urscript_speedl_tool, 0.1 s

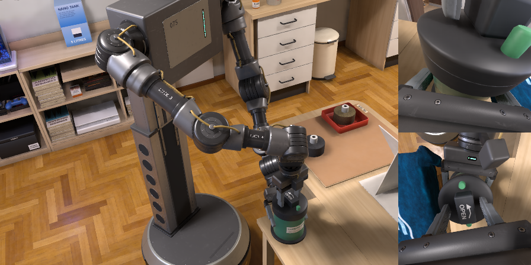R 192 1054 948, 0 100 0, 85 0 53, 60. L 196 1160 944, 17 37 -91, -98 0 -19, 103. Base. Camera 1951, -6 62 78, 100 10 0

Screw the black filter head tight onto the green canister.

speedl(in_tool([0.006, 0.000, 0.001, -0.01, 0.01, -1.39]), a=5) # right
rq_move(23) # right
speedl(in_tool([0.000, 0.000, 0.000, 0.00, 0.00, 0.00]), a=5) # left
rq_move(47) # left
set_base([0.000, 0.000, 0.00])
